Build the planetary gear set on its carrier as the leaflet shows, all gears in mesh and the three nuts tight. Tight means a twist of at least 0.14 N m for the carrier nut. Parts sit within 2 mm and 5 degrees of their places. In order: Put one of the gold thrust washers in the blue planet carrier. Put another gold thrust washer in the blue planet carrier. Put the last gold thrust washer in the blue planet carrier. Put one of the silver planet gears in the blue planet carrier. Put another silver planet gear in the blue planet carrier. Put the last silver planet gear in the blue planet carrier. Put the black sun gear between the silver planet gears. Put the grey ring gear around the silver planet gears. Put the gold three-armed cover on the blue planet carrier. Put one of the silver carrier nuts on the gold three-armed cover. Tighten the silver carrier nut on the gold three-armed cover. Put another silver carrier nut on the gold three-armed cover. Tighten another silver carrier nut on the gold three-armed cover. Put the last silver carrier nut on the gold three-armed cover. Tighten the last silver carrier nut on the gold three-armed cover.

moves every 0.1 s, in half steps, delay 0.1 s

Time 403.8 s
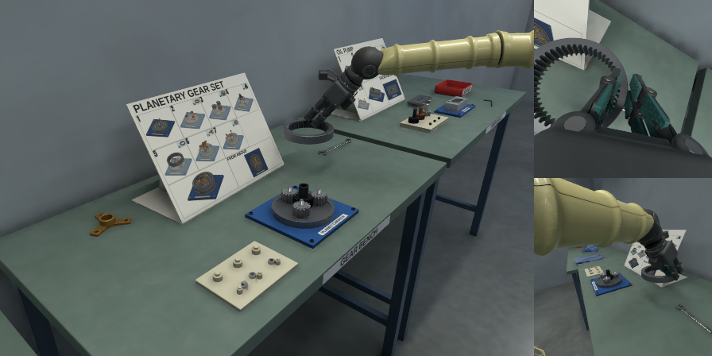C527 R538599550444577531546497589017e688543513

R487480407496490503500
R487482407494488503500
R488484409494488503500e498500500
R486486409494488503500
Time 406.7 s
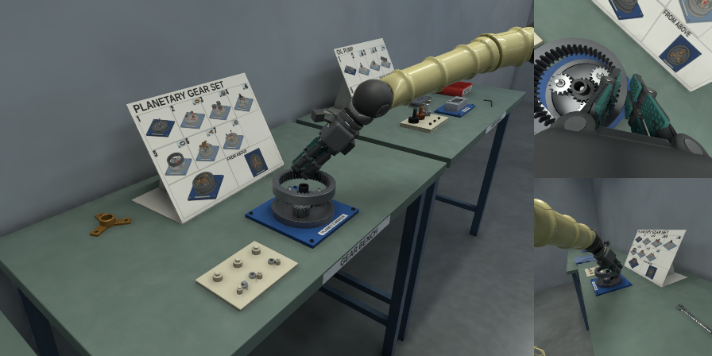C527 R524610483436576511515499599017e672539513

R503524495
R504524497
R504522497
R501516496
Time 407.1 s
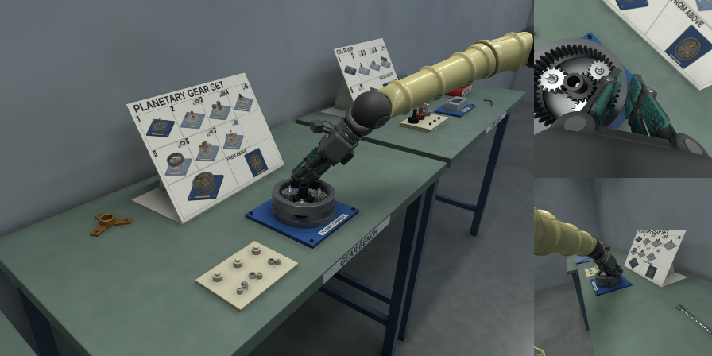C527 R524615483436576511515499599017e671541514

R503508495
hold
hold
R502498498
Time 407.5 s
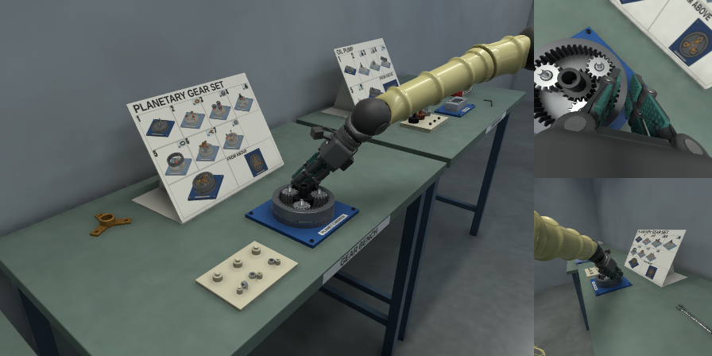C527 R525618483436576511515499599017e670542514

hold
R500504498498500500515
R500504498498500500507
hold
hold
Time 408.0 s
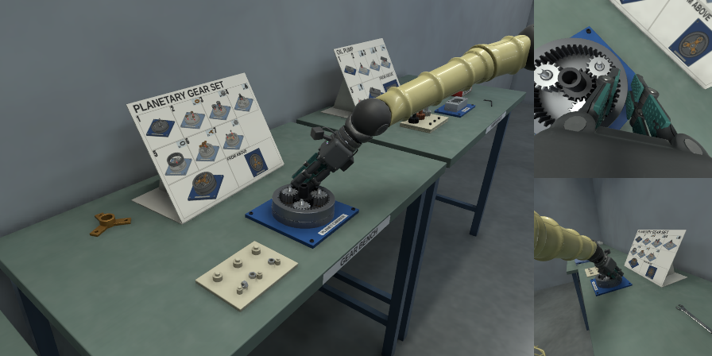C527 R524619483436576511515499599025e670542514

R500498500
hold
hold
hold
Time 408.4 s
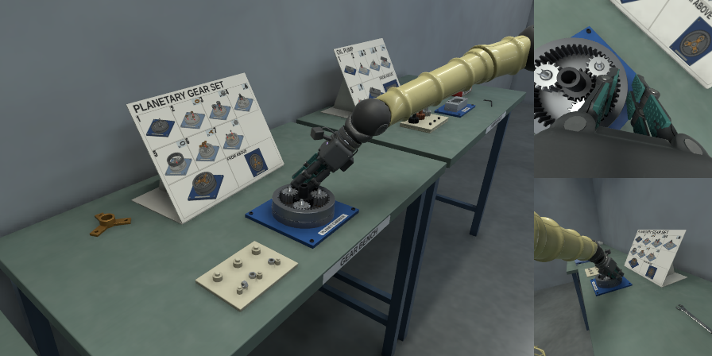C527 R524619483436576510515500599025e670542514

R500482498
R498464498
R493454493
R482454486502502500500
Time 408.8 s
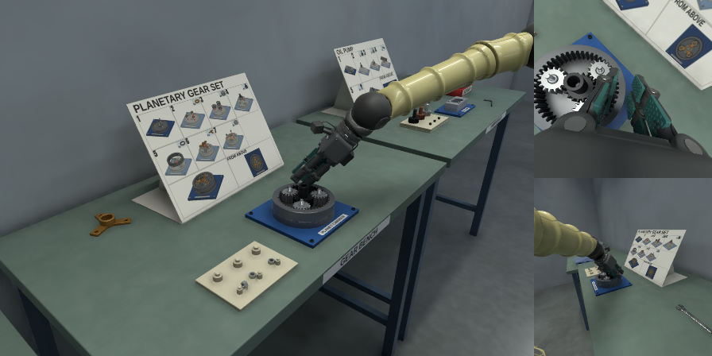C527 R524613482436576510515500599025e671539513

R456458474502506500500
R432466461500510500500e419470483
R417474451500512500500e402474479
R412478447500512502525
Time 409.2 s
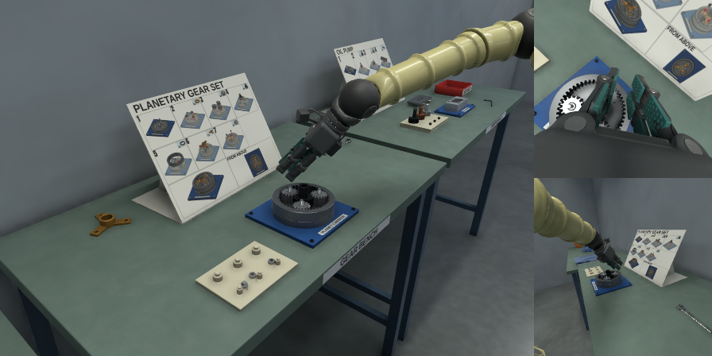C527 R511605475437576514522500598025e655533510

R408484448500512502500
R406488448500512502500
R404492448503514504500
R404492450503514504500
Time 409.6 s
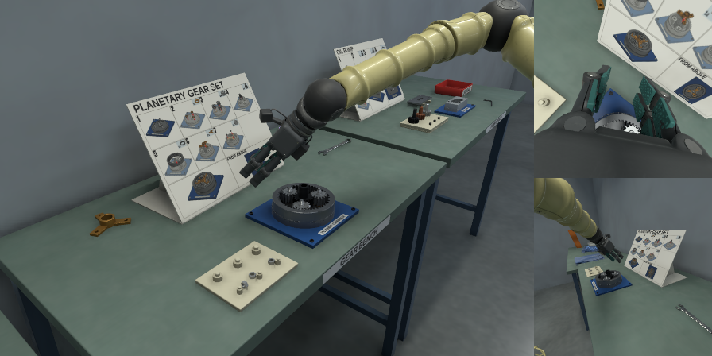C527 R490602464438576521531500595050e630527502

R405494452500512502500
R405498454500512502500
R403500457503512504500
R402500459503514504500
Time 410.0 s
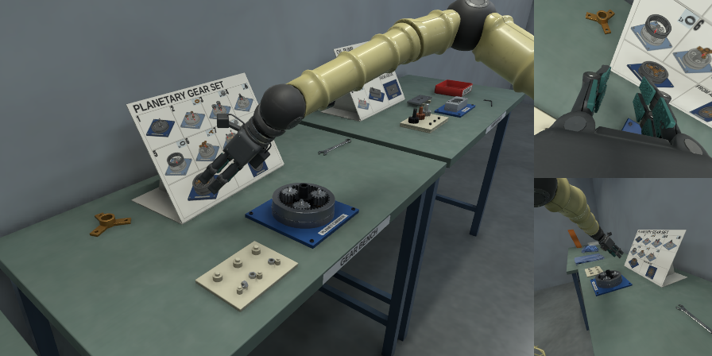C527 R469602454439575527540500592050e607526489

R402502461501514504500
R400504465501512504500e408524436
R399508469502512502500e408532432
R398510476502514502500
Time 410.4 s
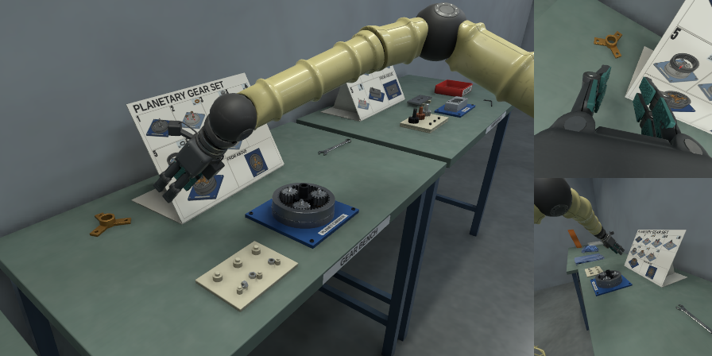C527 R449602448441574532548500588050e591529479

R396514480503514504500
R398516490503512504500
R400520504503512504500
R401526517503512504500
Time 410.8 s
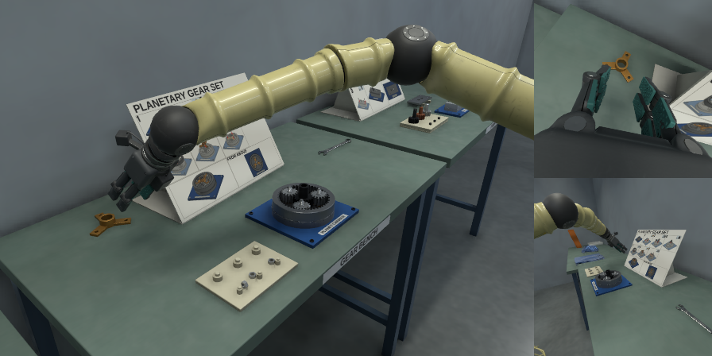C527 R424606445445573540558499582050e568541458

R412530538503510504500
R429532556501506504500
R454528563501504504500
R475524556
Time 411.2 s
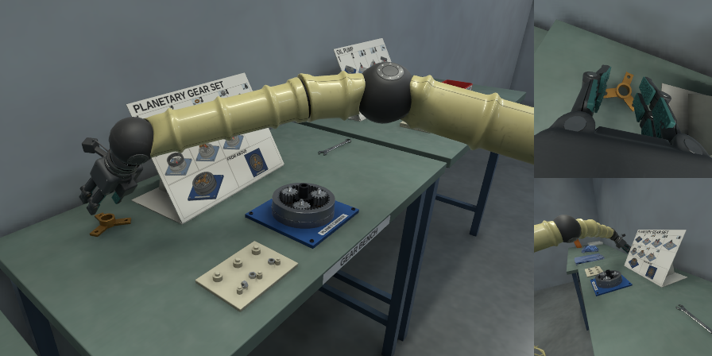C527 R408613455447573542562500578050e557556445

R488512534
hold
R501498504
hold
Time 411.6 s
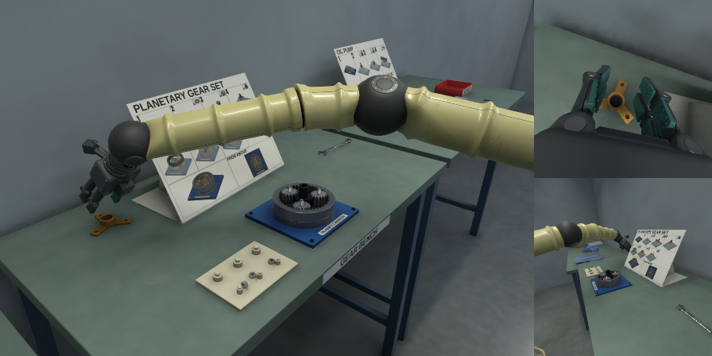C527 R406615459446572543562500578050e556559445

hold
hold
R502498502
hold
hold
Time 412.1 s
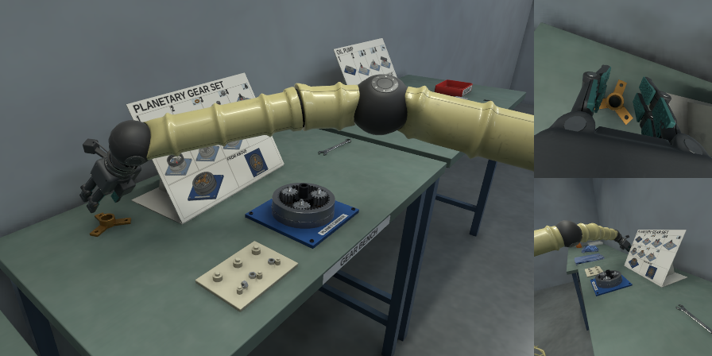C527 R406615459446572543562500578050e556559445

hold
R499510496
R499520494
R499530494
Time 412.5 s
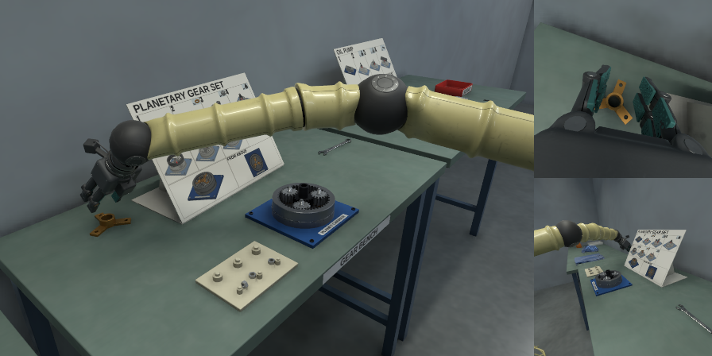C527 R407616459446572543562500578050e556560445

R499532494
R499530496
R500524498502500500500
R502514500
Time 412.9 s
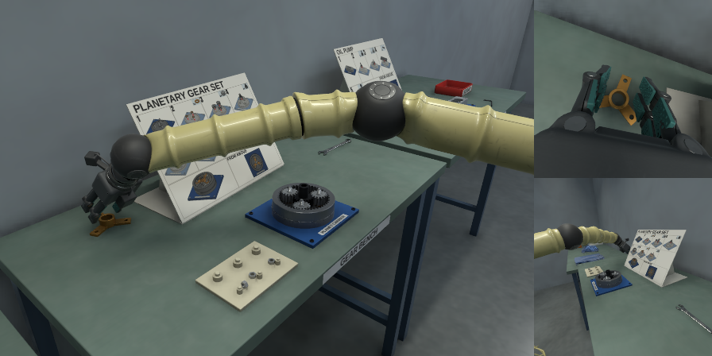C527 R406623458446572543562500578050e555563445

hold
hold
R500498500500500500460
R500500500500500500460
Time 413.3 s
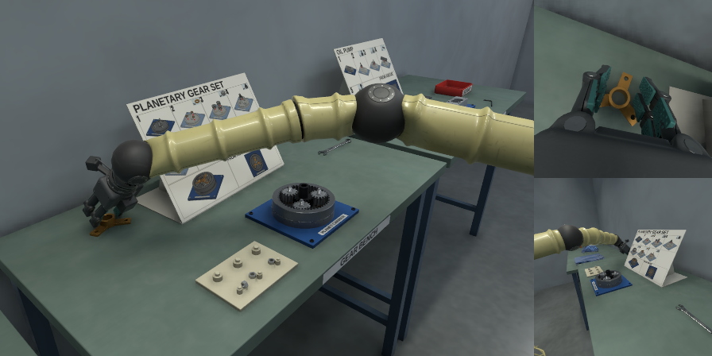C527 R407624458446572544562499578050e555563445

R500500500500500500460
R500500500500500500465
hold
hold
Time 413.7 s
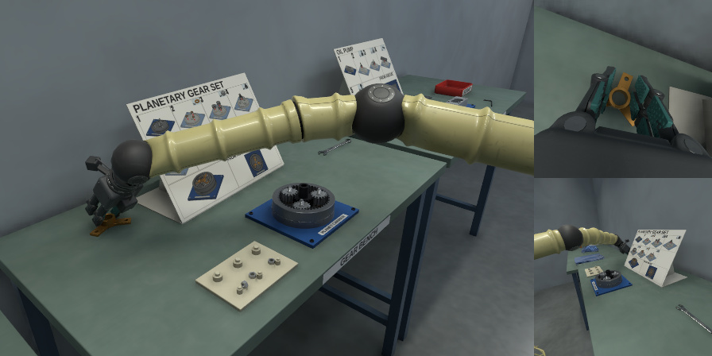C527 R406624458446572544562499578035e555563445

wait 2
R501484496
R503470492
R509456479
R517452465
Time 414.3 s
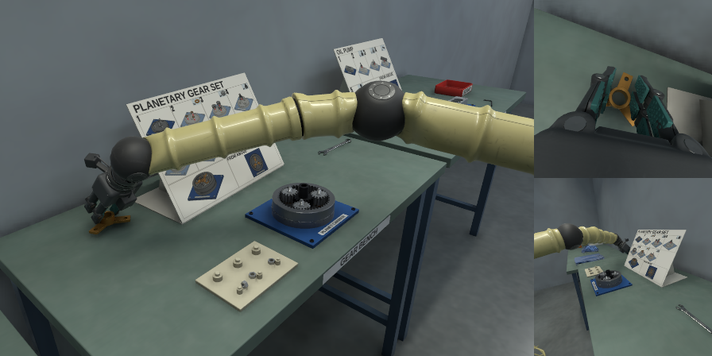C527 R407620457446572544562499578035e556559445

R536444457
R557440456
R574442466498498500500
R584450476498496498500
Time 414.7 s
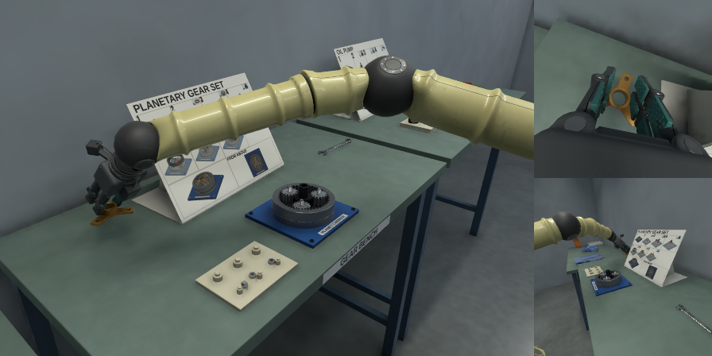C527 R416608447445571544562500578035e564544453

R591460486
R596466491500498498500
R598472497500498498500
R601474502500498498500
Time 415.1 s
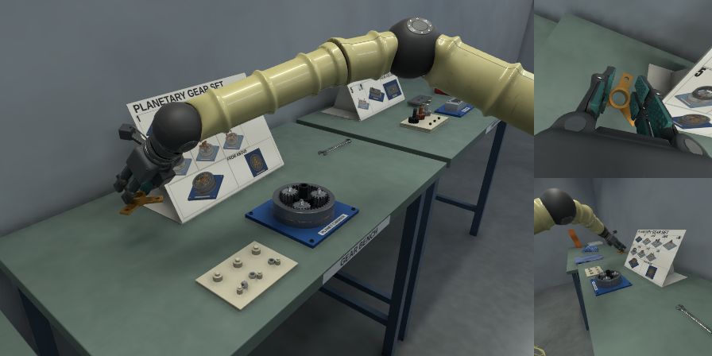C527 R434601444444571542560500580035e575533463

R600480509500498498500
R600482511500496498500
R601486513
R601488516500498498500
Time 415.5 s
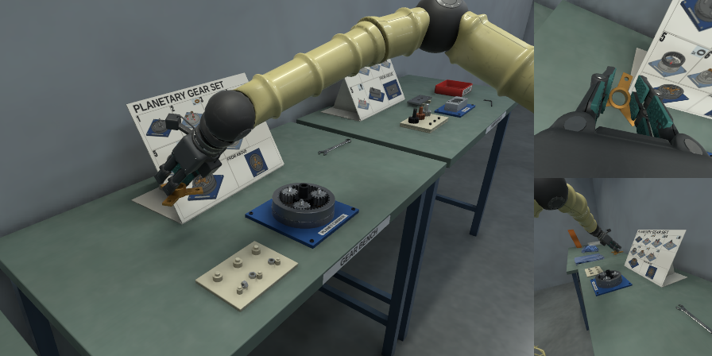C527 R459596445443571541558500581035e595521477

R599492519500498498500
R600494521500498498500
R600494523500498498500
R600498525500498498500
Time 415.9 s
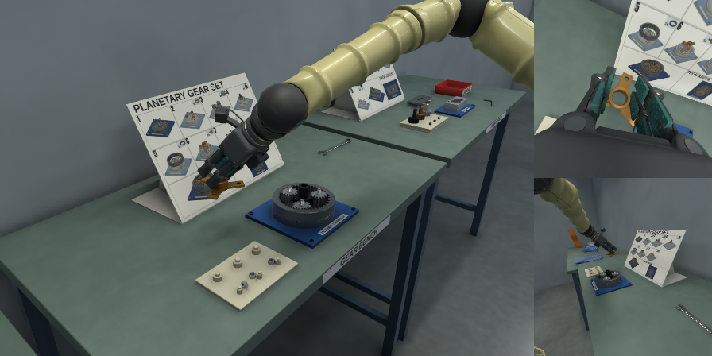C527 R478594448442571540557500582035e608517485

R599500529500498498500
R597504533500498498500
R596506535500496498500
R594510540e595518546
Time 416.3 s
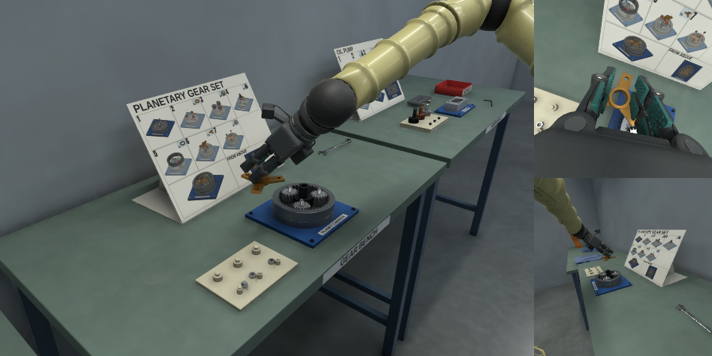C527 R502595455442572538555499584035e633516497

R585516545500498498500
R573520547
R548522542
R527520535500500498500
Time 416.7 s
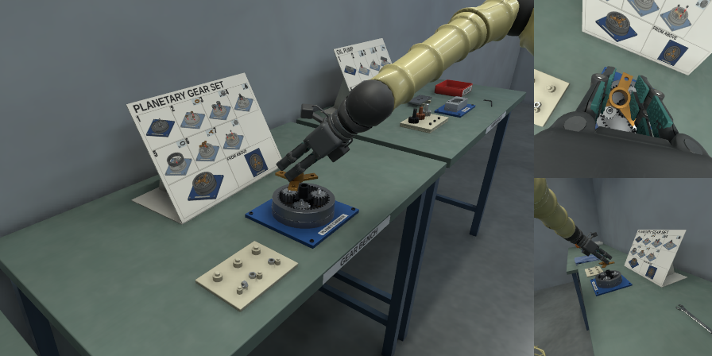C527 R518598463441572537553499585035e648520503

R509514519
hold
R500498500
hold
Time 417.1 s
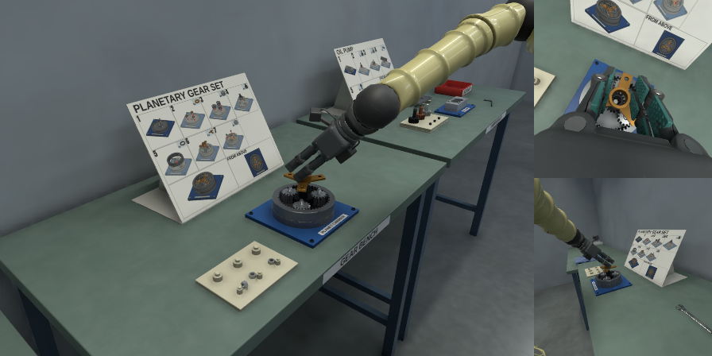C527 R522601468442572537553499585035e653523505

hold
hold
R500498498
R499498496
hold
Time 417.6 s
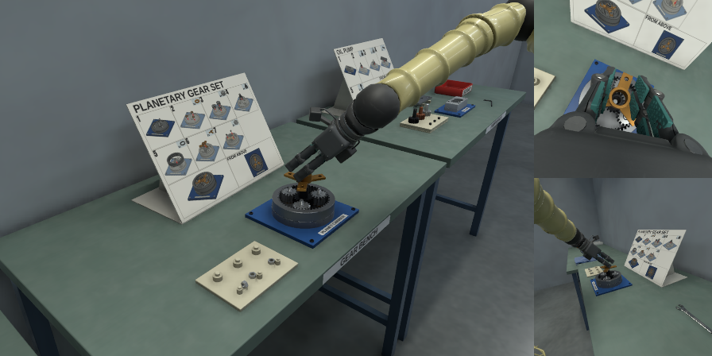C527 R522601468442572537553499585035e653523505

hold
hold
R502508500500498502500
R502518500
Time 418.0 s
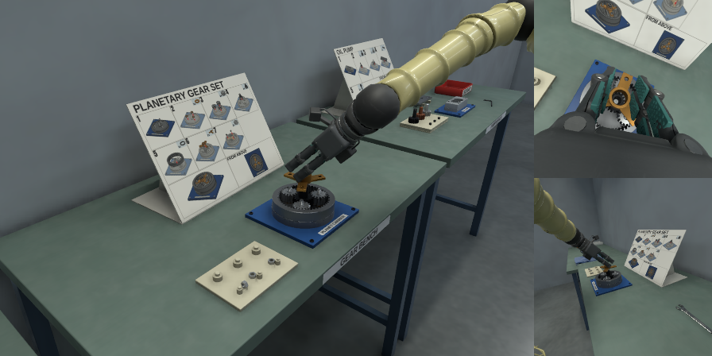C527 R522601467442572537553499585035e653523505

R502524500
R500524498
R500526498
R500524498
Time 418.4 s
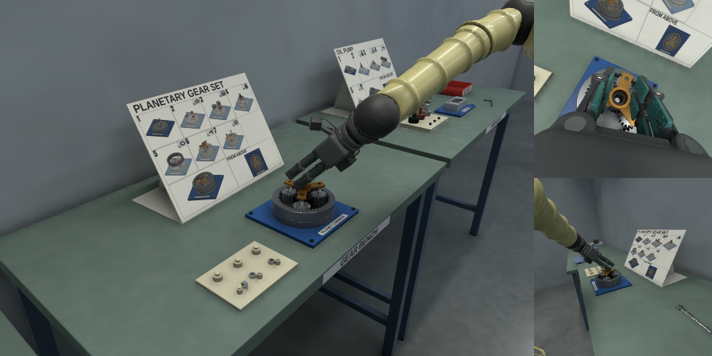C527 R522607467441572537552499585035e651526507

R502520500
R502514500
R500508498
hold
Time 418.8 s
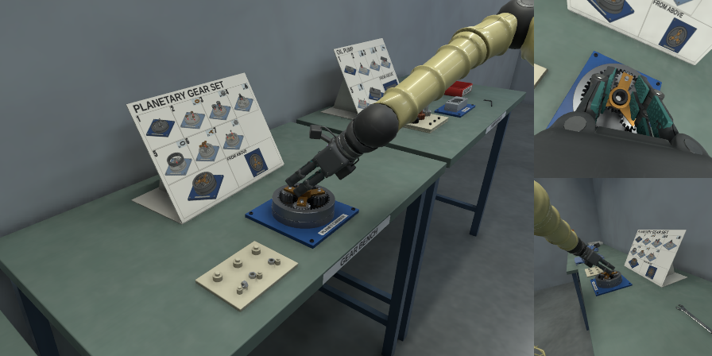C527 R522611467441572537552499585035e650528507

hold
hold
R500500500500500500514
R500500500500500500506
hold
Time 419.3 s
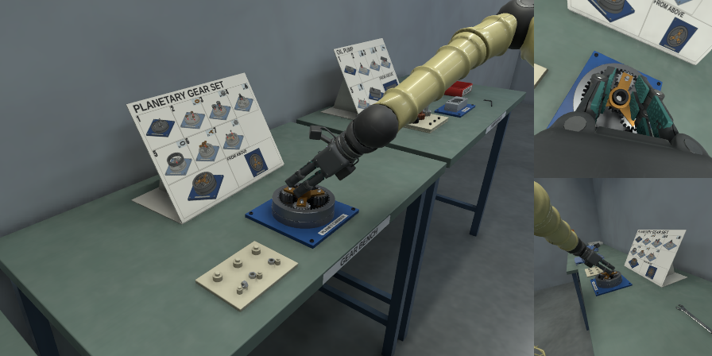C527 R522611467441572537552500585041e650528507

hold
R500500498
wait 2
R500482500
R500466498
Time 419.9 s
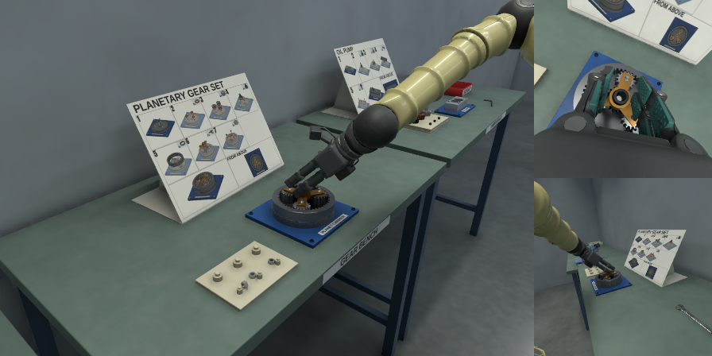C527 R522611467441572537552500585041e650528507

R494456487497496496500
R489456475495492491500
R480466460492486485500
R474476445489480479491e467474480
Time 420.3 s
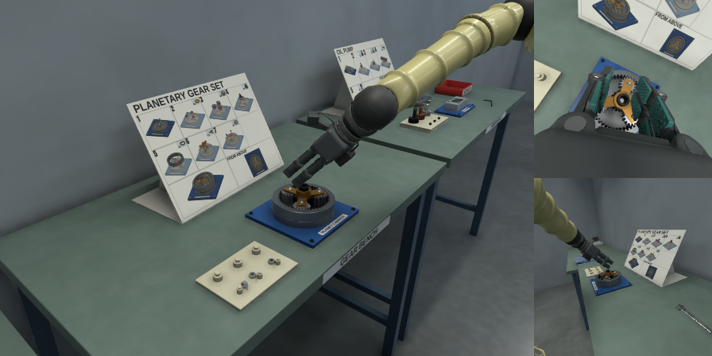C527 R520601462444577530547500588041e650521504

R469484438489478475500e453480478
R469492436490478473500e444484477
R471496433490476473500
R471502433490476473500
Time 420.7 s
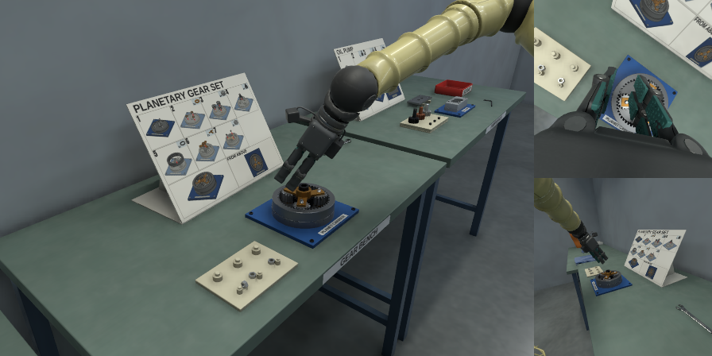C527 R513599449456589515531499595032e638517499

R471506435492478473500
R471510435492478473500
R471514435494476473500
R471520437496476474500
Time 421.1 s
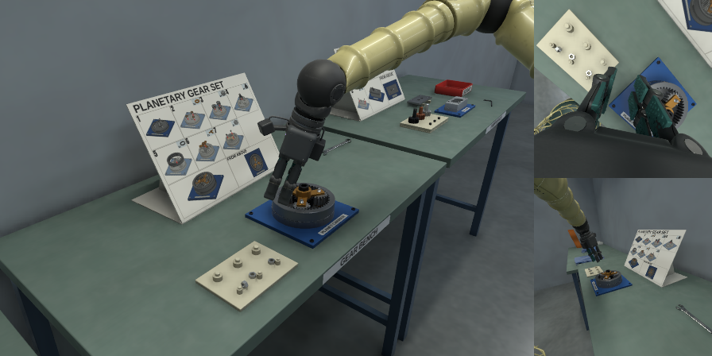C527 R507601436472596505516500599032e626517494

R471528435496478474500
R471536437498478472500
R474550443500478474500
R477560451501482480500
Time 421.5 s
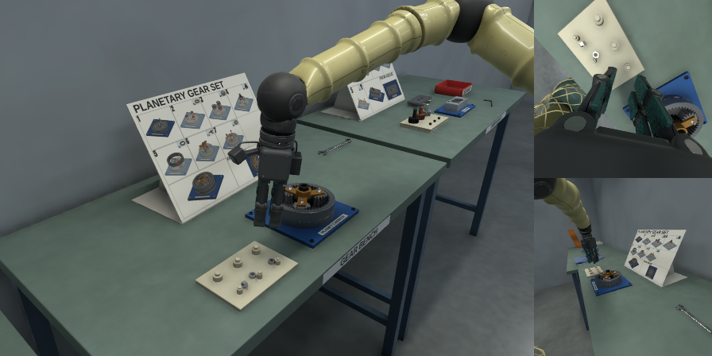C527 R500609421494600500496500600032e602523484

R487558467500490488500
R496548484499496494500
R499526496500498498500
hold
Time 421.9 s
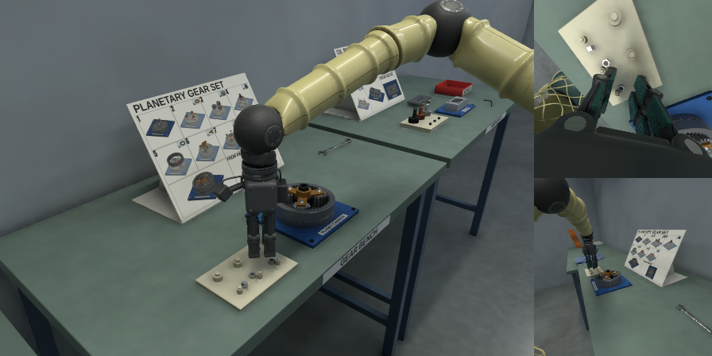C527 R498619417501600500491500600032e594528480

hold
hold
hold
hold
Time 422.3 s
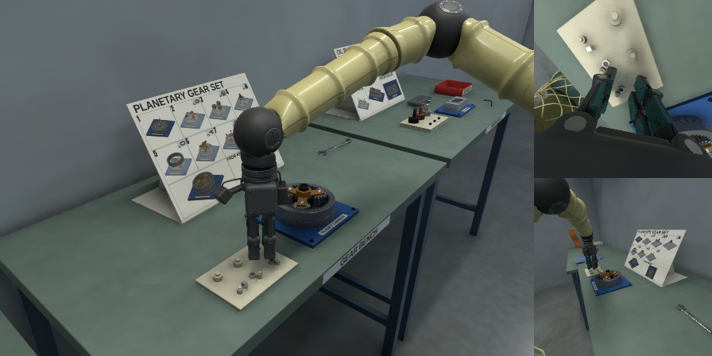C527 R498619417501600500491500600032e594528480

R498506500500502502488
R496514503500504502500
R499520504
R498522502500502500500
R500522500
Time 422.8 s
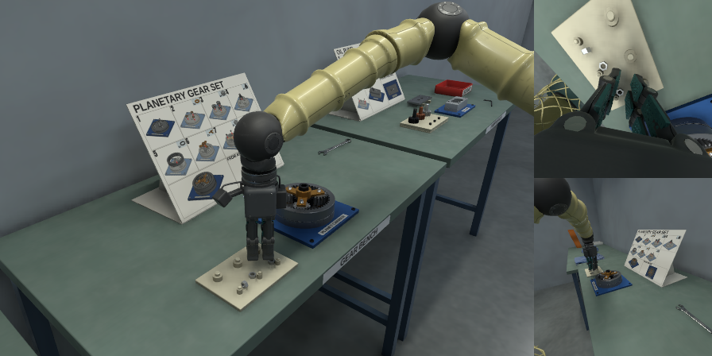C527 R498623418500600500493500600020e593530481

R500522500
R500516500
R500508500
hold
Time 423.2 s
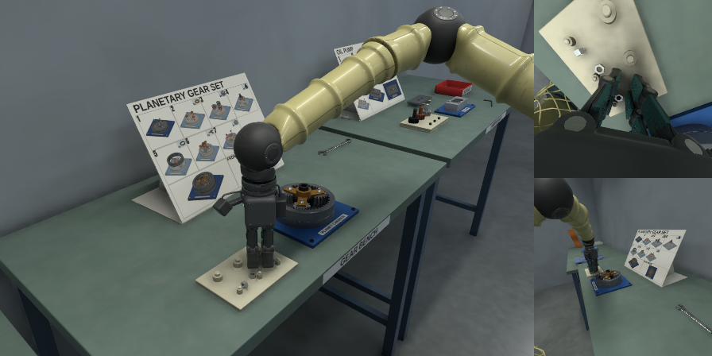C527 R498627418500600500494500600020e592531481

R500500500500500502480
hold
R500500500500500500500
hold
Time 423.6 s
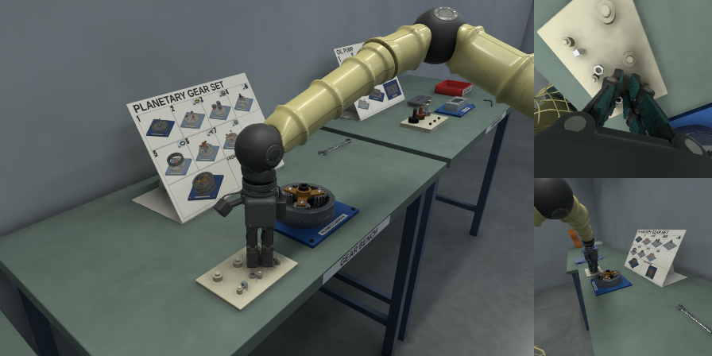C527 R498627418499600500494500600012e593531481

hold
hold
R502480498
R504460499500496500500e511490505
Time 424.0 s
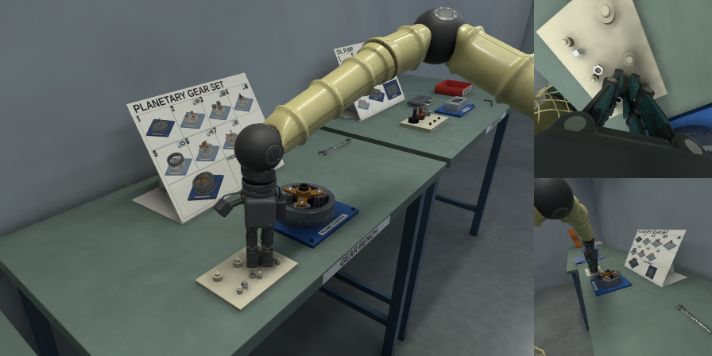C527 R498626418499600500493500600012e593531481

R509442509500478500500
R515440520500456498500
R520450528500438498500
R522462531500430498500
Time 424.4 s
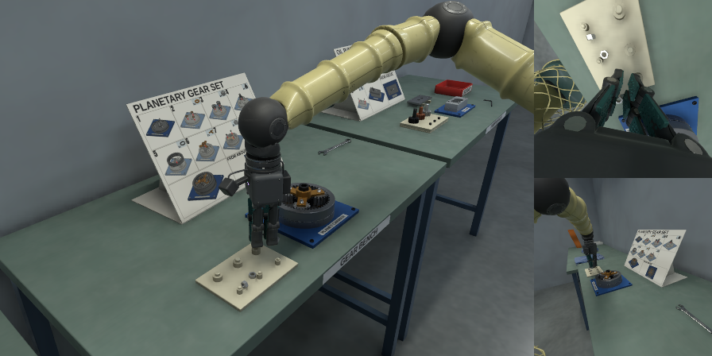C527 R501614422499600500464500593012e599529485

R522472531498426498500
R522478531498424498500
R525484533500426500500
R524486531500426500500
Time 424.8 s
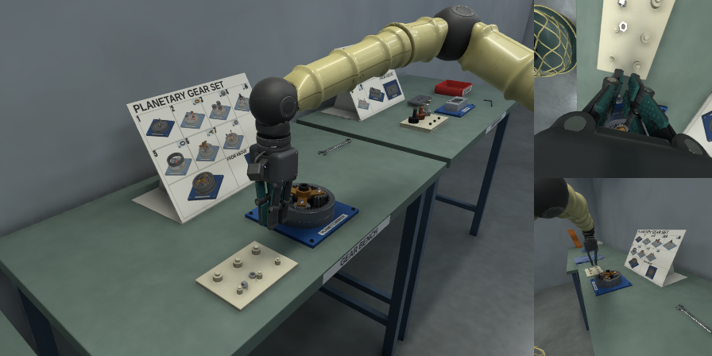C527 R506608429500600499419500559012e607532492

R524488531500426500500
R522490531500426500500
R523492533500426500500
R523494533500424500500
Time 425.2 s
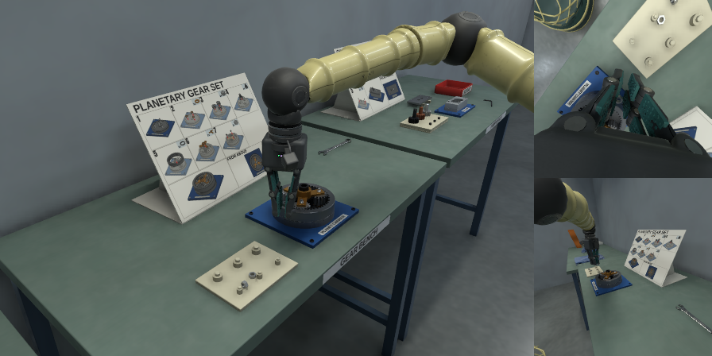C527 R511606435500600499401500513012e612535496

R524494531500424498500e528526524
R524494531500426498500
R523498533500426500500
R522500531500426500500
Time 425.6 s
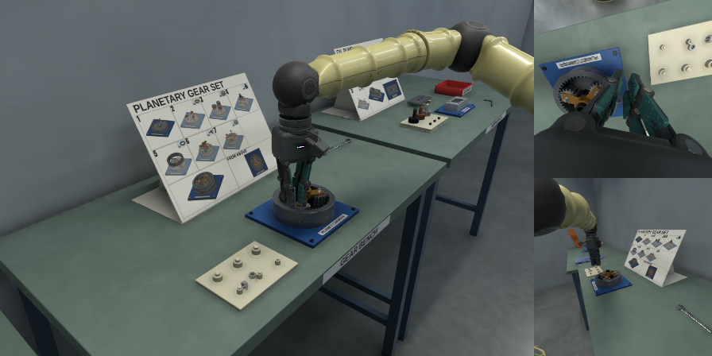C527 R516605442501600499410500457012e619540502

R524500531500426500500
R524502531500426500500
R523504533500426500500
R522506531500426500500e529528518
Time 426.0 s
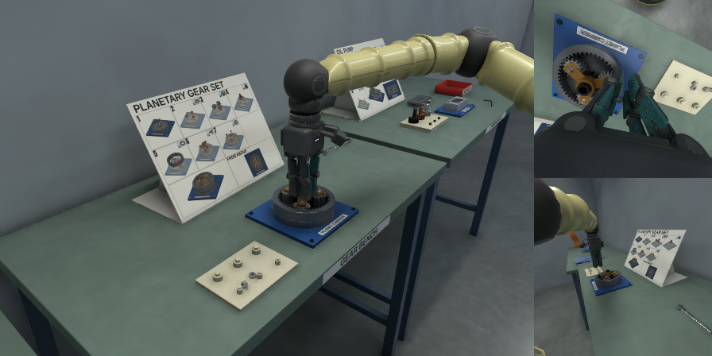C527 R521605449501600500447500415012e626544506

R522508531500430500500
R520512528500436500500
R515514520500450500500
R510518513500466500500
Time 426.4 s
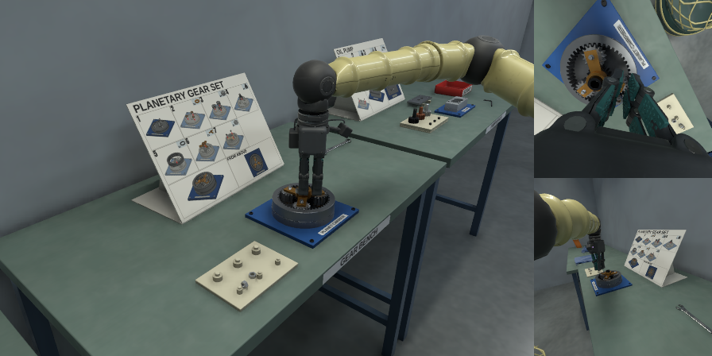C527 R526608456501600500495500400012e632549510

R505512507500482500500
hold
R500498498
hold
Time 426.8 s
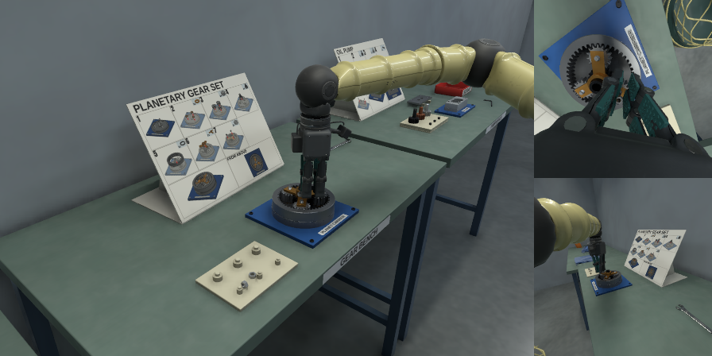C527 R527610457501600500507500400012e634551511

hold
hold
R502508500
R504514499500500502500
R504516499
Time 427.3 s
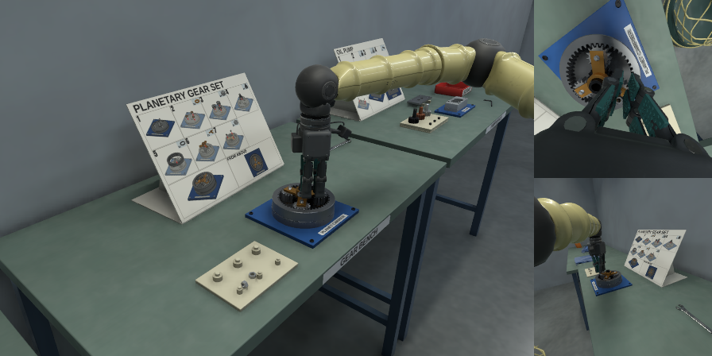C527 R527610457501600500507500400012e634551511

R502514498502506500500
R499508490502542500500
R498504482500578500500e491492495
R493504481500594500500e487490494
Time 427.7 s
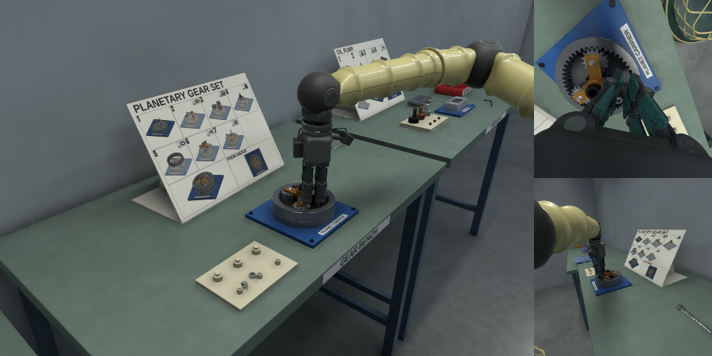C527 R528613456500600500485500401012e634551511

R491504481500598500500e485486492
R488504484500598500500e483486490
R484502486500598500500
R482502488500598500500
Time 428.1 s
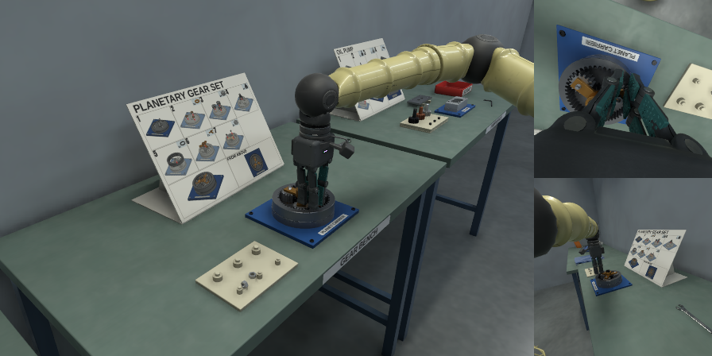C527 R525613452500600501422500437012e630547508

R481502493500600500500
R479502497500602500500e485484490
R480502501500604502500e485488490
R480502505500604502500
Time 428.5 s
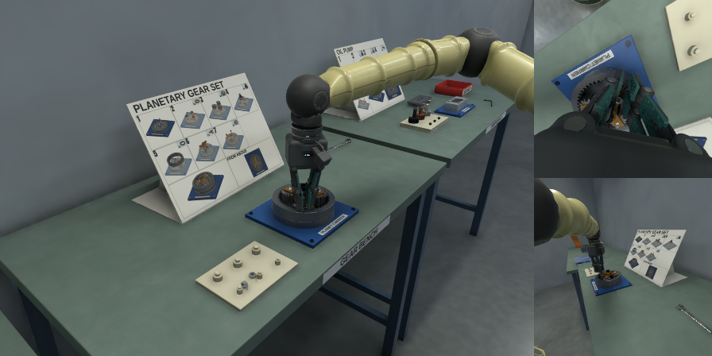C527 R521613450500600500400500509012e626543506

R481502511500606500500
R484502514500608500500
R486502518500608500500e497482492
R491502519502608500500e499484494
